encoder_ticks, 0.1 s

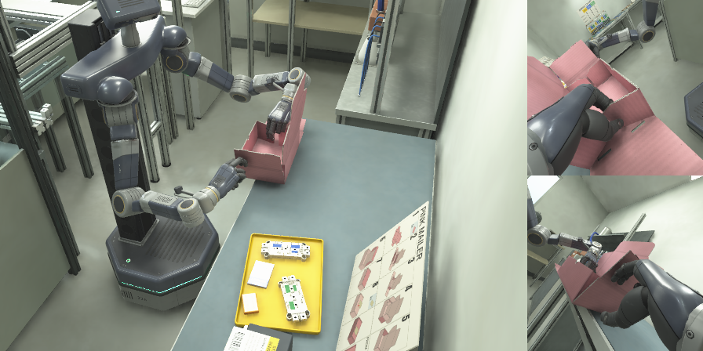R joints 61 36 -41 80 117 -86 -74, 485 -218 922, 31 79 -53, 19 50 85, 60, tips 15 9 125, 24 83 125, 6 86 125, -10 40 66, -21 39 59. L joints 20 61 -37 61 88 -105 -66, 512 75 888, -13 -21 -97, 18 96 -23, 0, tips 17 -41 123, 25 -51 126, 6 -53 126, -10 -42 55, -21 -43 50. Torso joints 466. Base. Camera 931 -1375 1954, -23 73 -64, 95 30 0
2747,2453,1577,2958,3384,1066,1209,60,15,9,125,24,83,125,6,86,125,-10,40,66,-21,39,59,2273,2746,1629,2746,3051,858,1298,0,17,-41,123,25,-51,126,6,-53,126,-10,-42,55,-21,-43,50,466,0,0,2048

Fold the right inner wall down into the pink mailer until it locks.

2671,2524,1580,2911,3422,1048,1225,61,15,9,125,24,85,125,6,85,125,-10,40,66,-21,39,59,2273,2734,1624,2720,3046,857,1293,0,22,-80,98,16,-27,113,5,-33,113,-10,-42,56,-21,-42,51,465,0,0,2048
